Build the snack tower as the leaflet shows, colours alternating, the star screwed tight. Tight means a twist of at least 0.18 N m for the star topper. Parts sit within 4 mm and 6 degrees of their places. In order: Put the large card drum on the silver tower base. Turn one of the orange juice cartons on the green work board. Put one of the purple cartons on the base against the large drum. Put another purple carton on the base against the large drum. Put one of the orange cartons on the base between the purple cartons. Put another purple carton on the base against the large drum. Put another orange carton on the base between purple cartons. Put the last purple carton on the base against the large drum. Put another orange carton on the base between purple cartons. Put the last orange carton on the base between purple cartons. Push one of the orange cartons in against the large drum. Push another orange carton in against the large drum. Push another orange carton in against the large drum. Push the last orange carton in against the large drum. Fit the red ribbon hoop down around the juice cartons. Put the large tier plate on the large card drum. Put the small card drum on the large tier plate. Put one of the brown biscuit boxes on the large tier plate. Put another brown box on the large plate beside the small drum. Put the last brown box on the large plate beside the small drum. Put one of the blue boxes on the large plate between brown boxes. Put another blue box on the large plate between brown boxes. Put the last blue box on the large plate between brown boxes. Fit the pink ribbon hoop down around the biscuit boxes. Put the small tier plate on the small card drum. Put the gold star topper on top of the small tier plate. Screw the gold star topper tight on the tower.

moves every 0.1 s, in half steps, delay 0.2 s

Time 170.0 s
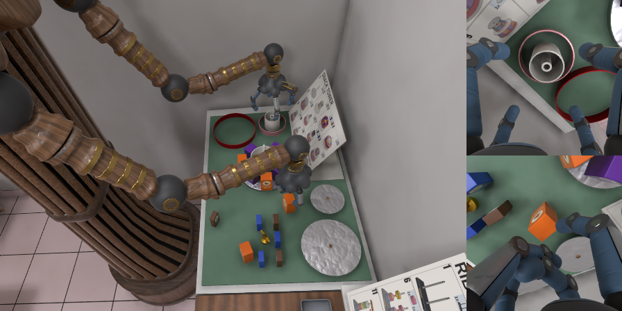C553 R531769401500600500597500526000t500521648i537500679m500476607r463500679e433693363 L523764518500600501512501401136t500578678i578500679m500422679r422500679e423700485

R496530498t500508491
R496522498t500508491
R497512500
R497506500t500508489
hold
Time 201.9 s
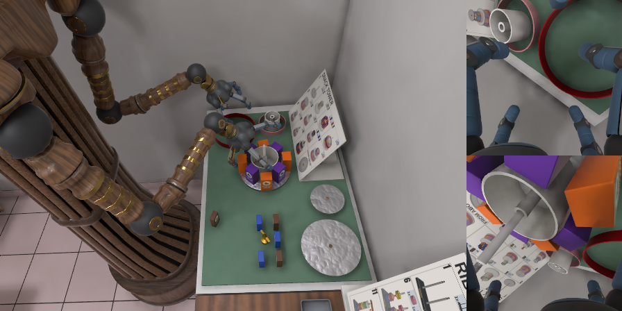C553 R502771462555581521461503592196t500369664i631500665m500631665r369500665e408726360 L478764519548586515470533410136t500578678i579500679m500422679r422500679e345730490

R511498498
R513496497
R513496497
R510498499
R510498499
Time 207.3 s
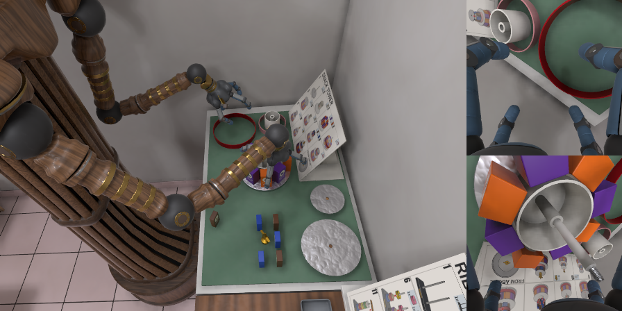C553 R517771449491595531523472593196t500369664i631500665m500631665r369500665e443706360 L478764519548586516470533410136t500578678i578500679m500422679r422500679e345730490

R492496507478476527500
R493498504481480524500
R493498504484482522500
R494498502486486518500
R494500500489490512500
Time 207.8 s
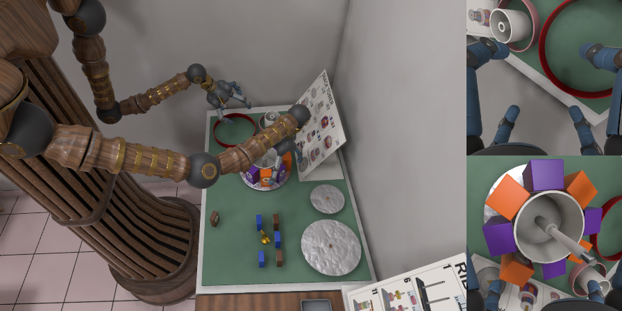C553 R514771450461592506505495600196t500369664i631500665m500631665r369500665e460684383 L478764519548586516470533410136t500578678i578500679m500422679r422500679e345730490

R494498500495494507500
hold
hold
hold
R497498497
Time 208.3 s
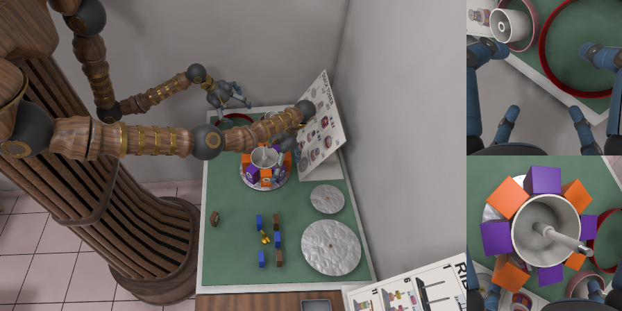C553 R513771450455589500500500600196t500369664i631500665m500631665r369500665e462677394 L478764519548586515470533410136t500578678i578500679m500422679r422500679e345730490

Rr501500500
Rt500506505i494500503m500494503r506500504
Rt500511509i489500508m500489508r511500508
R496498498t500503501i495500502m500495502r506500503
Rt500513505i480500508m500480508r522500509
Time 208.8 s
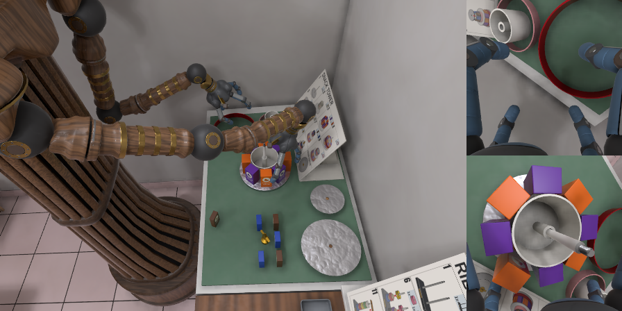C553 R514771450455589500500500600196t500374669i627500668m500627668r374500668e462677395 L478764519548586515470533410136t500578678i578500679m500422679r422500679e345730490

R492496499t500502501i496500502m500496502r503500502
R486496499t500499501i501500501m500500501r498500501
R482498497t500497500i505500499m500505499r489500495
R482498497t500501500i497500501m500497501r504500501
R483498499t500503501r507500503
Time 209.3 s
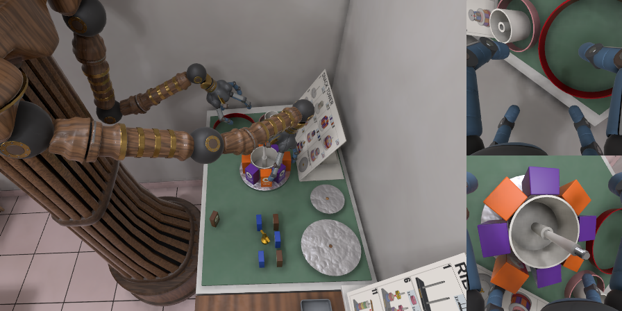C553 R512771451455590500500500600196t500378671i620500672m500619672r379500672e461680392 L478764519548586515470533410136t500578678i578500679m500422679r422500679e345730490

R485498498t500504502i494500503m500494503r511500506
R487500498500500500500
R490498498
Rt500501501i498500501m500498501r505500502
Rt500497499i506500498m500506498r496500498
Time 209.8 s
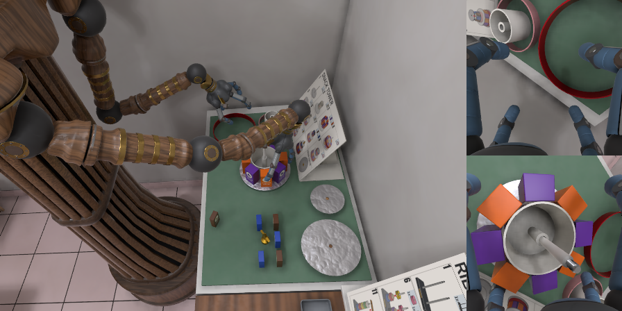C553 R509772451456590500500500600196t500383674i614500675m500613675r384500674e460683388 L478764519548586515470533410136t500578678i578500679m500422679r422500679e345730490

Rr496500498
R496498498r495500498
Rr498500499
Rt500495496i506500495m500506495r495500496
R503498497t500489492i512500492m500512492r490500493
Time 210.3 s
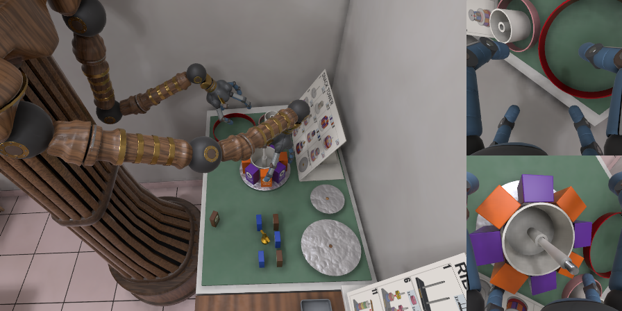C553 R509772451456590500500500600196t500380673i619500673m500619673r379500672e460683388 L478764519548586515470533410136t500578678i578500679m500422679r422500679e345730490

R503496497495508497500i511500492r490500493
R500494500485518492500
R499496498473530487500m500503498
R502496499463542482500
R500498500459550477500
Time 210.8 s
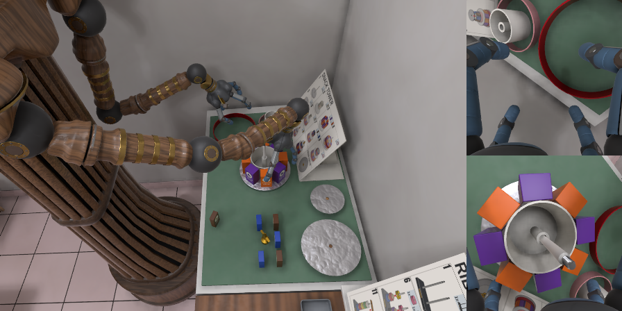C553 R510771451460592495514512598196t500369665i631500665m500630666r369500665e460683389 L478764519548586515470533410136t500578678i578500679m500422679r422500679e345730490

R498498501458552473500
R500498500459552472500e498492525
R500498500462550469500
R500500500465550467500
R498502501468550464500
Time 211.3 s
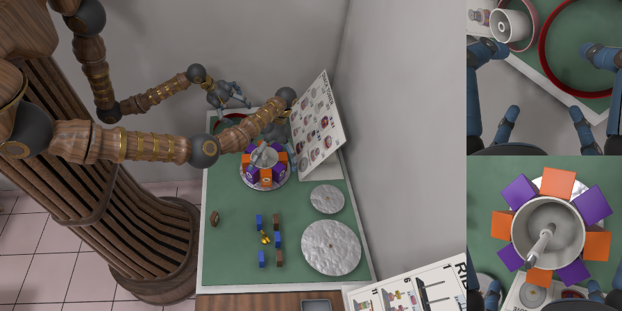C553 R511771450477594474564535569196t500369665i630500665m500631665r369500665e458683394 L478764519548586515470533410136t500578678i578500679m500422679r422500679e345730490

R498502501469550461500
R498500501470550460500
R500500500474548459500
R500502500477542459500
R499502498482532468500
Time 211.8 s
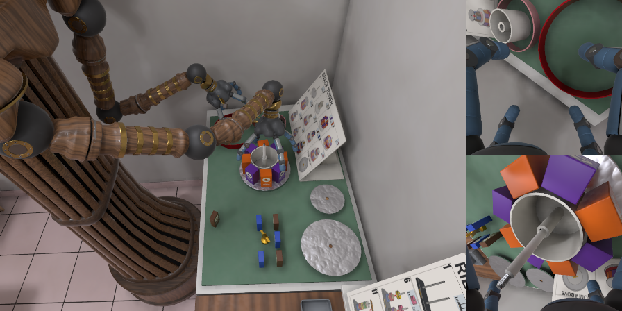C553 R513772450493589455597517519196t500369665i630500665m500631665r369500665e454684403 L478764519548586515470533410136t500578678i578500679m500422679r422500679e345730490

R499500498489520478500
R499498498495510488500
R497498497
R498498494
R496498493
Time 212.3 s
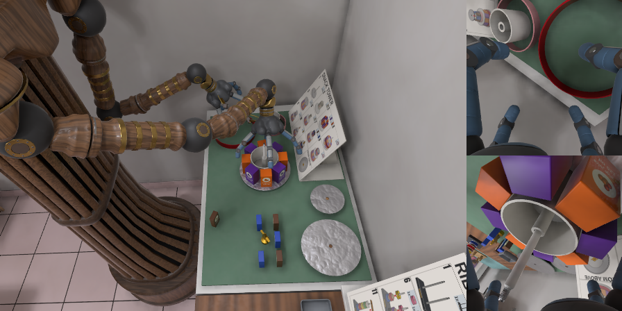C553 R513772450500585447600500500196t500369665i630500665m500631665r369500665e452683408 L478764519548586515470533410136t500578678i578500679m500422679r422500679e345730490

R496498490
R498498489
R498498491
hold
hold
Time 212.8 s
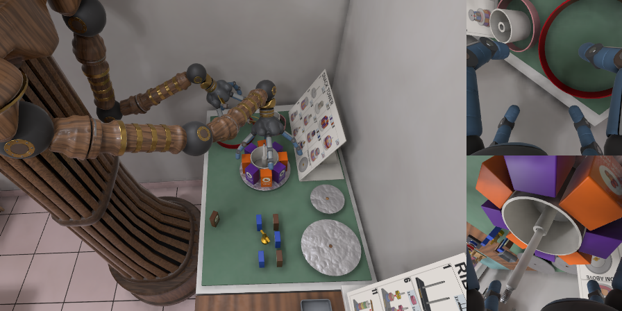C553 R513772449500585447600500500196t500369665i631500665m500631665r369500665e452685405 L478764519548586515470533410136t500578678i578500679m500422679r422500679e345730490

R498498494
R499498493
R501498492
R503498492
hold
R499498496
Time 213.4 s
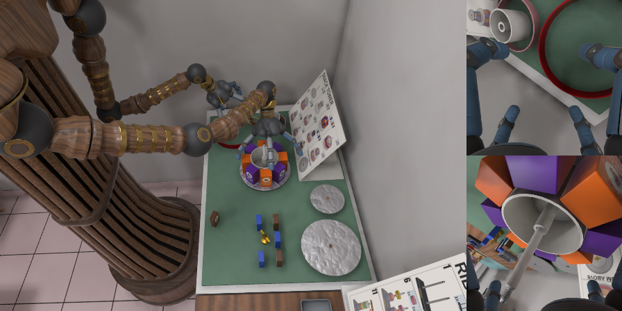C553 R514772448500585447600500500196t500369665i632500665m500631665r369500665e453685405 L478764519548586515470533410136t500578678i578500679m500422679r422500679e345730490

hold
hold
Ri499500501
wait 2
Ri498500501
Ri497500501 L497500497498500501500t500503501i502500500m500497500r498500500
R497494508 L495512491497500508500t500508501i508500500m500492500r492500500
R497490518 L494526484495500518500t500513500i513500500m500487500r487500500
R498486515 L493546474489500536500t500516500i517500500m500484500r483500500
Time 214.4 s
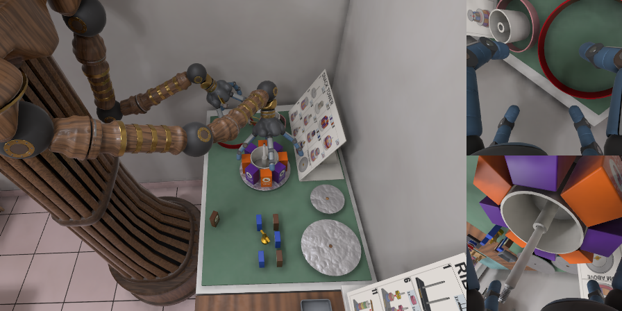C553 R514772448500585447600500500196t500369665i630500665m500631665r369500665e453684406 L477765519546588514469531410143t500581679i581500679m500419679r419500679e346730490

R497482503i501500500 L494562468484500551500t500519500i518500500m500482500r482500500
R490470498 L495560470484500551500t500519500i518500500m500482500r482500500
R479460497e509504468 L495550476487500543500t500511500i513500500m500486500r487500500
R462468496508492503500i501500500 L495532486491500526500t500505500
R449484497518484508500 L495516494495500512500t500502500m500498500r498500500
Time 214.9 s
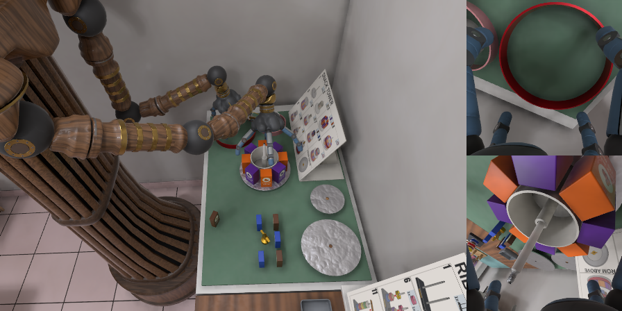C553 R512766451500585447600500501196t500369665i631500665m500631665r369500665e454684403 L475781512509600503462506408195t500609679i608500679m500392679r392500679e369733488

R442494495523482511500 L495508497498500507500t500501500
R442496495523482511500 L497506497500500506500
R440498492525478510500 L500506497
R434502489530472511500
R427502484533468511500e449558412 L499498498500500500500
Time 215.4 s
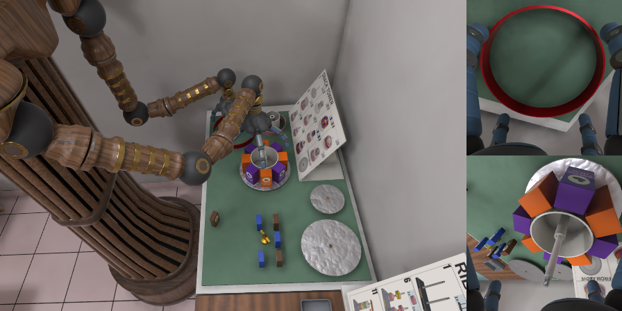C553 R498763451502594467598505520196t500369665i631500665m500631665r369500665e449699381 L474784511501600500461500408195t500610679i610500679m500390679r390500679e374733488

R425502478532470509500e440556417
R427502471527476506500e433554426
R430502466522480504500e426550434
R433500463520482504500
R435500459511490504500
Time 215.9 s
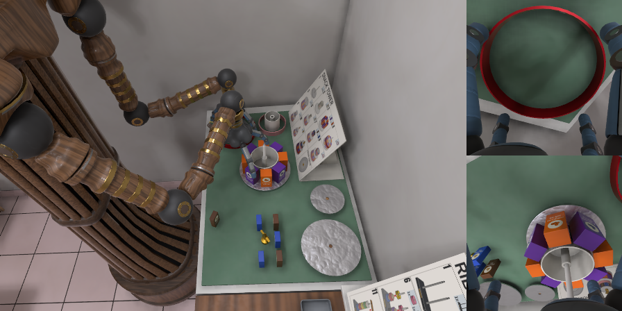C553 R479764445502600495589501546196t500369665i631500665m500631665r369500665e430715358 L474784511500600500461500408195t500610679i610500679m500390679r390500679e374733488

R437500452
R438500451
R448502450
R459504451
R468504451e465506467
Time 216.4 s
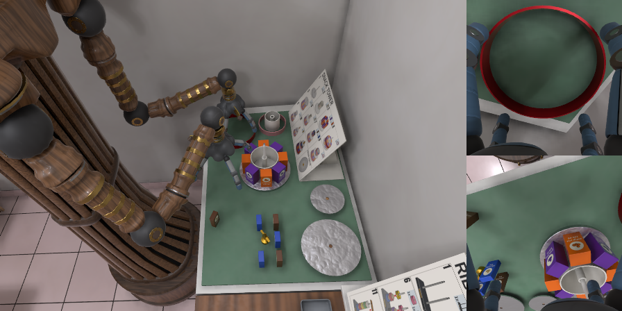C553 R463764433501600501587499550196t500369665i631500665m500631665r369500665e407725349 L474784511501600500461500408195t500610679i610500679m500390679r390500679e374733488

R468504451e491492444
R468516448e499486432
R466532450e487488434
R473536460e483492451
R484532479
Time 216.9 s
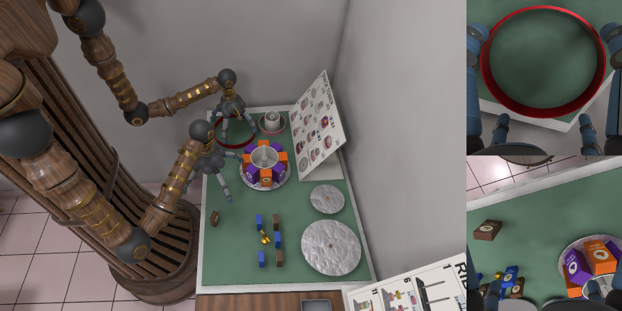C553 R454768420501600500587499550196t500369665i631500665m500631665r369500665e401724334 L474784511500600500461500408195t500610679i610500679m500390679r390500679e374733488

R493522492
L498500501
hold
hold
hold
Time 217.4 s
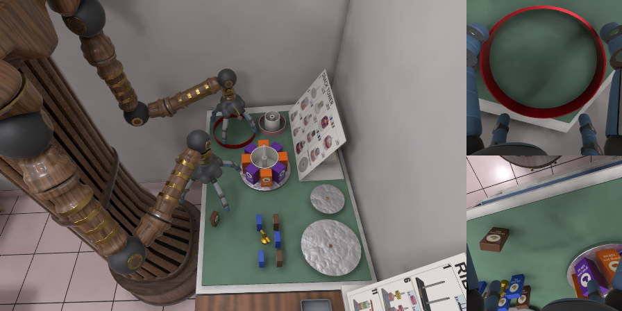C553 R452773417500600500587500550196t500369665i631500665m500631665r369500665e399723330 L474784511501600500461500408195t500610679i610500679m500390679r390500679e374733488

Lt500501499i502500499m500498499r499500499
Lt500508494i509500495m500491495r491500495
Lt500520487i519500489m500481489r481500489
Lt500523483i524500485m500476485r476500485
Lt500519486i520500487m500480487r480500487
Lt500510491
Lt500503497
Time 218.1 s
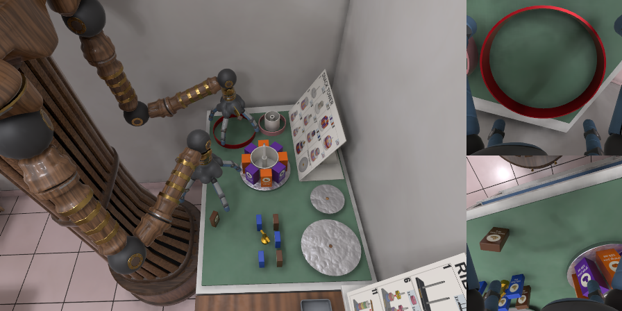C553 R452773417500600500587500550196t500369665i631500665m500631665r369500665e399723330 L474784511501600500461500408195t500631664i630500667m500370668r370500667e374733488

Lt500500499m500498498
hold
L500504500t500492507i493500503m500506503r506500503
L500512500t500488511i488500507m500512507r512500507
L500522500t500497502i496500503m500505503r505500503
L499528498t500489505i482500509m500519509r519500509
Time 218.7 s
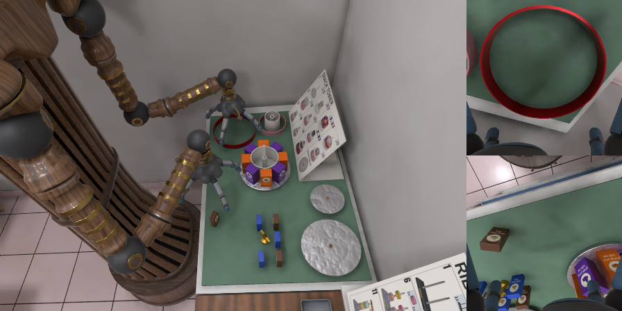C553 R452773417500600500587500550196t500369665i631500665m500631665r369500665e399723330 L475785511501600500461500408195t500633663i634500664m500365663r365500664e374733488

L499528498t500497502i498500501m500502500r502500500
L499522498t500499502i498500501m500502502r502500502
L500514500t500501501i503500499m500496499r496500499
L499508498t500495502i487500506m500513506r513500506
Lt500499501i499500500m500501500r501500500
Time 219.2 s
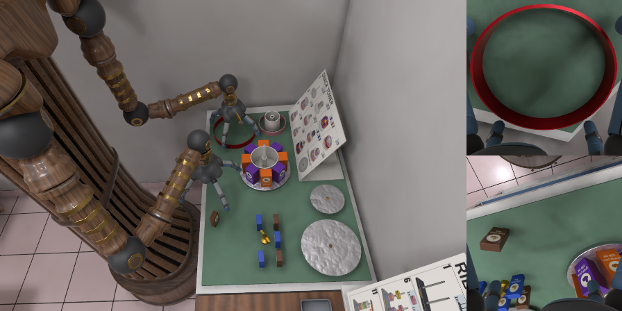C553 R452773417500600500587500550196t500369665i631500665m500631665r369500665e399723330 L475792511500600500461500408195t500626668i625500669m500375669r375500669e374733488

Li502500499m500498499
hold
hold
hold
L498500501
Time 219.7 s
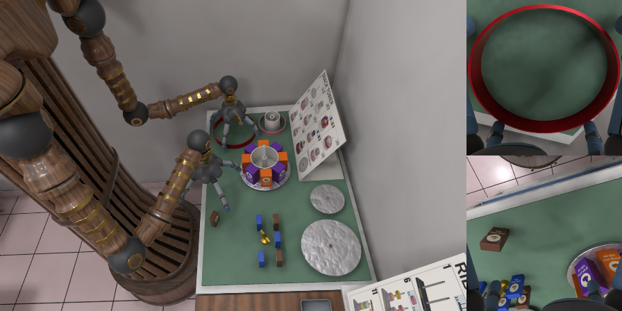C553 R452773417500600500587500550196t500369665i631500665m500631665r369500665e399723330 L475793510501600500461500408195t500625670i624500670m500376670r376500669e373733488

L500500503r499500500
hold
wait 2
Lt500513492i486500507m500514507r510500506
L499498498t500493505r514500507
Lt500483510i486500507m500514507r515500507
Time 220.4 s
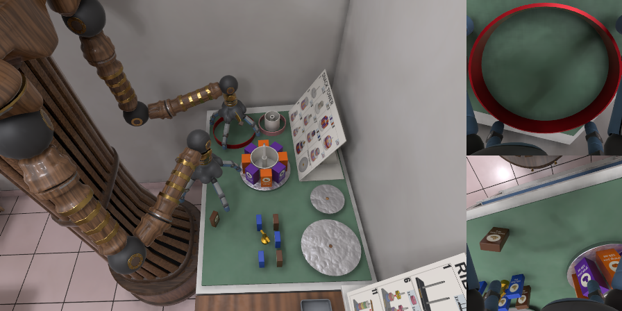C553 R452773417500600500587500550196t500369665i631500665m500631665r369500665e399723330 L475793511501600500461500408195t500628668i622500671m500378671r377500670e374733488

Lt500483510i489500505m500513505r514500506
Lt500491504i485500505m499515505r517500506
Lt500497501m499515505
Li485499505
Lt500495502i486499505
Lt500493503r517498506
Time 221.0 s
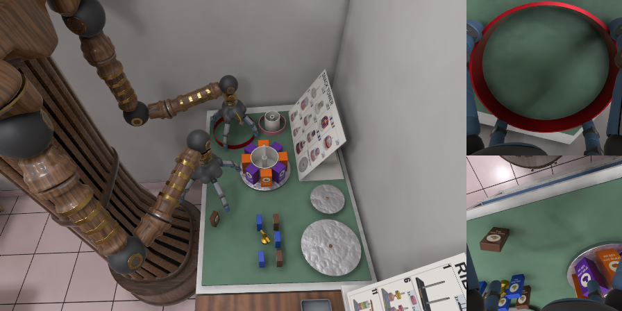C553 R452773417500600500587500550196t500369665i631500665m500631665r369500665e399723330 L475793511501600500461500408195t500617675i614501676m500388676r385501675e374733488

Lt500491504
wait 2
R497496500 L497496500
R497486500e500488500 L497488500e504486499
R497474500e500472500 L500474500e506472500
R499462498e501462502 L500460500e506462500
R499452498e503460503 L497450500e506460500
R497448500e501460504 L497448500e506460500
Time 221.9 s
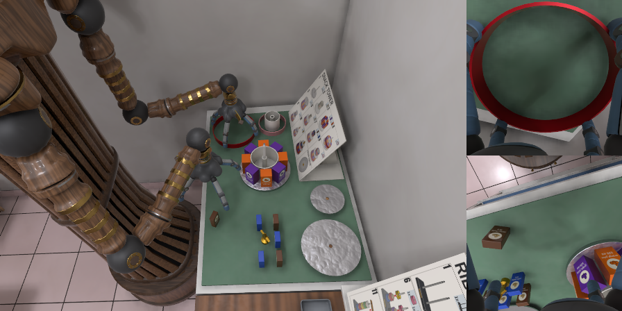C553 R452768417500600500587500550196t500369665i631500665m500631665r369500665e399718330 L475789511500600500461500408195t500617675i614501676m500388676r385500675e374728488

R497456500e500460503 L499454498e506460500
R497460500e501460502 L497458500e506460500
R499460498e501460502 L497460500e504460499
R499460498e501460502 L497460500e504460499
R497460500e501460502 L499460498e506460500
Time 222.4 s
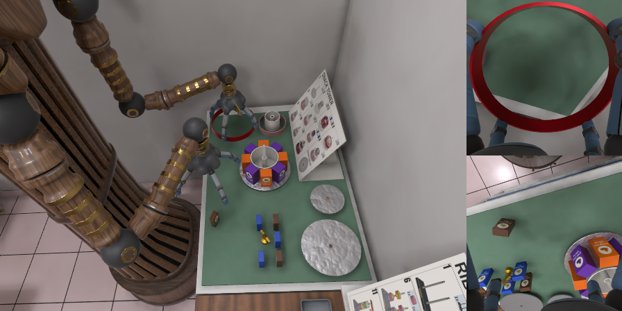C553 R452756417500600500587500550196t500369665i631500665m500631665r369500665e400707331 L475776511500600500461500408195t500617675i614501676m500388676r385500675e374717488

R497462500e501460502 L499460498e506460500
R497462500e500460500 L499460498e506460500
R499460498e501460502 L497458500e506460500
R499458498e500460503 L497458500e506460500
R497462500e498460501 L498462501e504460499
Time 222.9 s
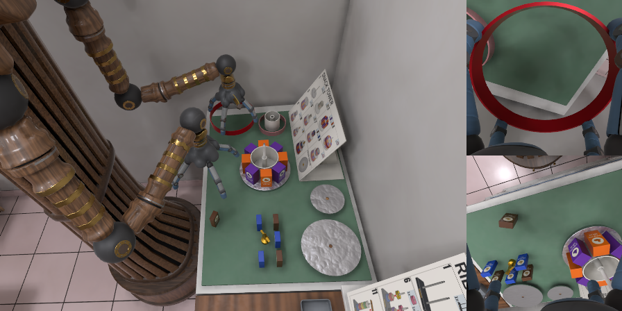C553 R452745417500600500587500550196t500369665i631500665m500631665r369500665e400696331 L475765511500600500461500408195t500617675i614501676m500388676r385500675e374706488

R497472500e499460498 L499472498e503460500
R499484498e500474500 L497484500e503474500
R499494498
hold
hold
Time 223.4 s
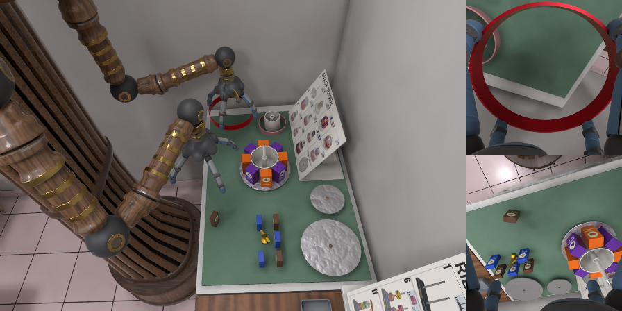C553 R452738417500600500587500550196t500369665i631500665m500631665r369500665e399688330 L475758511500600500461500408195t500617675i614501676m500388676r385500675e373698488

hold
R497500500t500501501i501500499 L499496498
R498514501t500507505i495500503m500494503r506500504 L499486498
R501534502t500512509i489500507m500489508r512500508 L502470496500498500500
R504564502t500512509i489500508m500489508 L507448483
R507590502t500510506i489500507m500488508r511500507 L515432471501498502500
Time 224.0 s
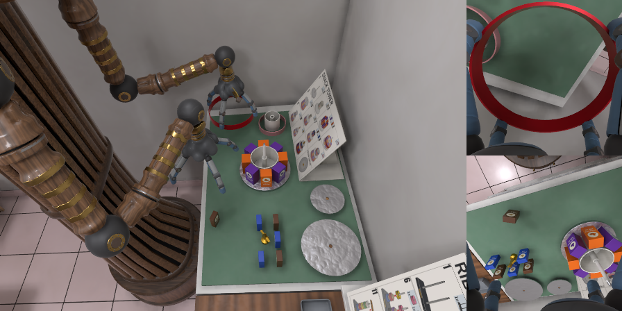C553 R453740418500600500587500550196t500373668i630500666m500628667r371500667e399688330 L475756511501600500462500408195t500617675i614501676m500388676r385500675e374698488

R510602502t500509505i488500507m500487507r512500507 L524436452501496502500
R508604503t500507504i488500506m500489505r511500506 L534450433500496500500
R507590505t500506503i495500503m500496503r504500503 L538470422500496500500
R504570505t500501501i497500502m500498502r503500502e492508515 L541486419498496501500
R500546503i497500501m500498501r502500501e492506512 L541496416498496501500
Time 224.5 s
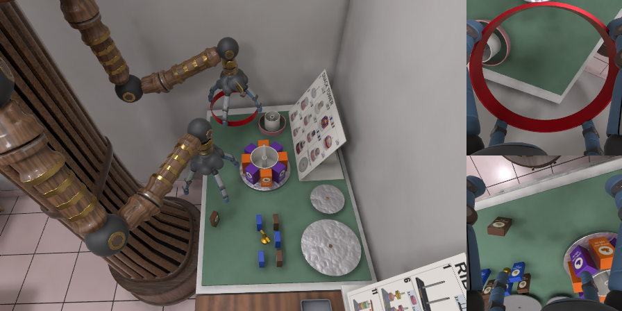C553 R455766419499600499587501550196t500389678i612500677m500611678r389500678e398689333 L482742498501600501465501406195t500617675i614501676m500388676r385500675e382697486

R498526501t500500501r503500501 L544498416500496500500
Rt500501501i496500502m500494502r505500502 L544500416499496498500
R497502500t500508503i488500505m500487504r513500504 L542506418499496498500
Rt500502500i500499500m499500500r500500499 L539514420
Rt500500499i502500499r497500499 L541524422499498498500
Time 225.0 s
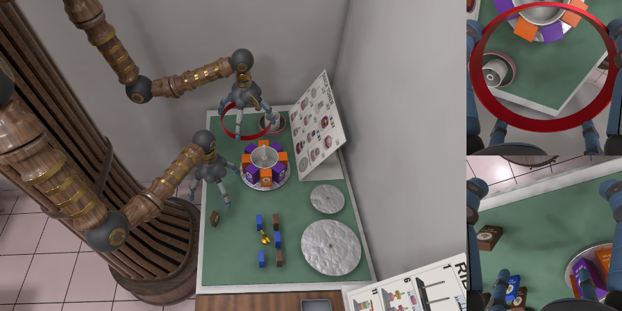C553 R456775419500600500587500550196t500390679i608500679m500607680r393500680e397690334 L495742475500600500469500405195t500617675i614501676m500388676r385500675e395695481

Rm500507497 L538536425499496498500
Rr497500499 L534546433499496498500
L528558447
L521566460497498497500
L510562475497496497500
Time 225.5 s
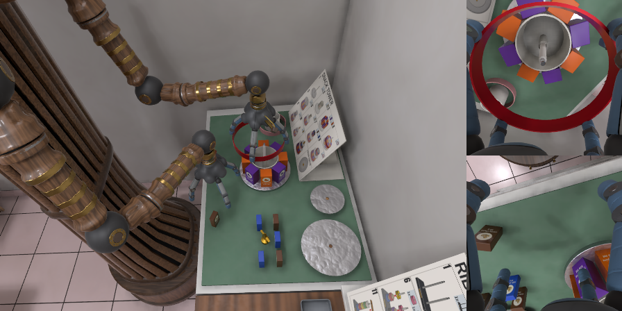C553 R456776419500600500587500550196t500392679i607500679m500608679r392500679e397690334 L506752455499600501472501404195t500617675i614501676m500388676r385500675e405692475

L504552489
L500536497
L498522501
hold
L497502503
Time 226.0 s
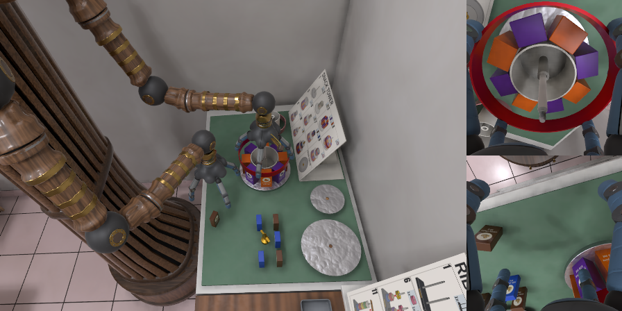C553 R456776419500600500587500550196t500392679i607500679m500608679r392500679e397690334 L509766450500600500474500403195t500617675i614501676m500388676r385500675e407691474

hold
hold
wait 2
R497498503
R498498504
hold
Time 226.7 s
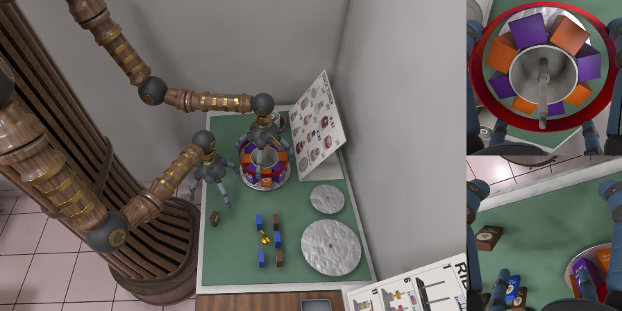C553 R456776419500600500587500550196t500392679i607500679m500608679r392500679e397690334 L508767450500600500474500403195t500617675i614501676m500388676r385500675e406692474

hold
R497500500
hold
L498498501
L500500506
L500502506
L500504503
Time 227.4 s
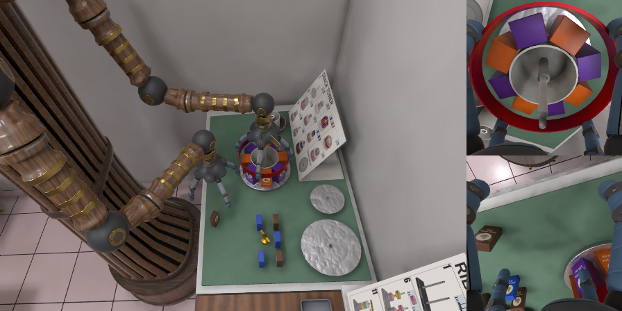C553 R456776420500600500587500550196t500392679i607500679m500608679r392500679e397690335 L509767450500600500474500404195t500617675i614501676m500388676r385500675e406692474

L498506501
L497506500
L497508500
L498508501
L500508503
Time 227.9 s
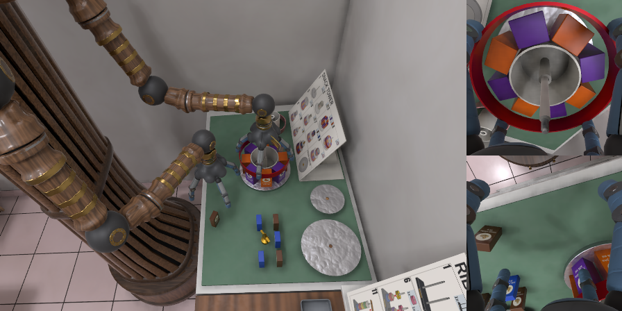C553 R456776420500600500587500550196t500392679i607500679m500608679r392500679e397690335 L509769451500600500474500403195t500617675i614501676m500388676r385500675e407691474

L501508502
L498510501
L497508500
L497508500
L497508500
